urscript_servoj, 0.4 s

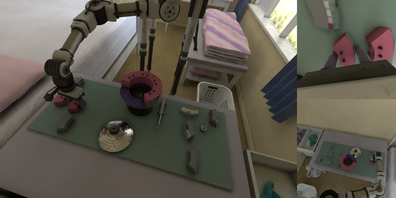R joints 71 87 -104 77 -90 77 11, 737 -325 30, -1 1 -100, -9 -100 0, 54. Torso joints 647. Base. Camera 1069 97 604, -64 -12 -76, -26 96 7
servoj([1.2445, 1.5178, -1.8081, 1.3478, -1.5637, 1.3367, 0.1974])
rq_move(130)
set_torso([0.647])
set_base([0.000, 0.000, 0.0000])

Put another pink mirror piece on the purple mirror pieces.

servoj([1.2449, 1.5187, -1.8075, 1.3484, -1.5630, 1.3372, 0.1977])
rq_move(144)
set_base([0.000, 0.000, 0.0001])
